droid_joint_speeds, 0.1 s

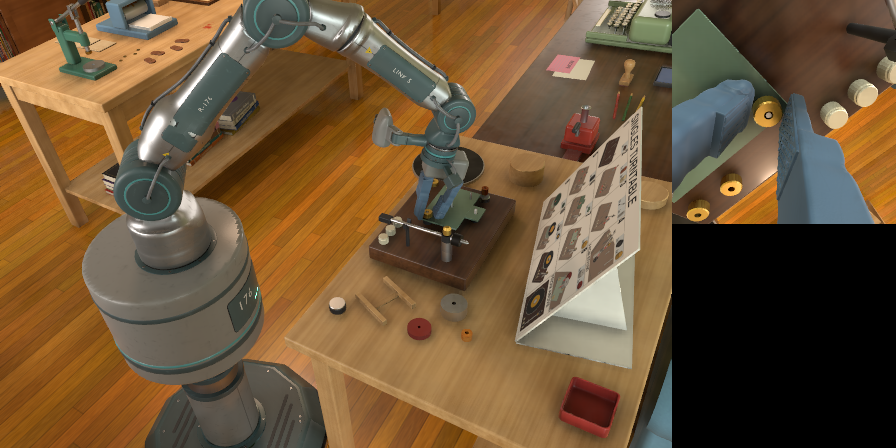R joints -20 39 95 1 59 -86, 524 188 72, -23 -7 -97, -94 -26 24, 23. Torso joints 133. Base. Camera 663 -803 876, -25 73 -63, 97 24 -10

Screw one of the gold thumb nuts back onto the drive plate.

[0.01, 0.01, 0.00, 0.00, -0.01, -0.01, 0.85, 0.000, 0.000, 0.000, 0.00]
